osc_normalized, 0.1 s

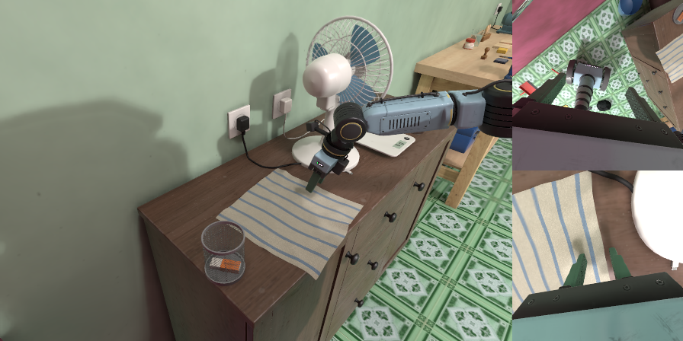R 456 -646 821, 22 -17 -96, -62 -79 -1, 42. L 421 -31 1201, 0 0 -100, 0 -100 0, 110. Camera 626 23 1337, -1 -81 -58, -100 0 2

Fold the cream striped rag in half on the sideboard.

[0.004, 0.001, -0.011, 0.000, 0.000, 0.000, 0.29, 0.000, 0.000, 0.000, 0.000, 0.000, 0.000, -1.00]
